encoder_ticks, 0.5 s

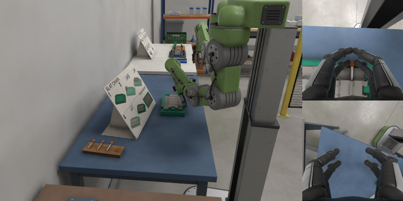R joints 76 13 76 24 119 149 -77, 206 -686 165, 0 0 -100, -51 86 0, 64, tips 18 -40 147, 18 40 147, -18 40 147, -18 -40 147. L joints -57 -4 60 52 135 156 95, 233 -193 54, -38 -5 -92, -13 99 0, 0, tips 18 7 146, 18 -6 146, -18 -12 147, -18 12 147. Torso joints 735. Base. Camera 149 1077 672, 22 -88 -43, -97 -23 -2
2909,2198,2913,2320,3405,3744,1171,64,18,-40,147,18,40,147,-18,40,147,-18,-40,147,1404,2003,2730,2636,3588,3828,3132,0,18,7,146,18,-6,146,-18,-12,147,-18,12,147,735,0,0,2048

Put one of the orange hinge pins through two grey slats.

2909,2199,2913,2320,3405,3744,1171,64,18,-40,147,18,40,147,-18,40,147,-18,-40,147,1404,2003,2729,2636,3588,3827,3132,16,18,16,147,18,-16,147,-18,-16,147,-18,16,147,735,0,0,2048
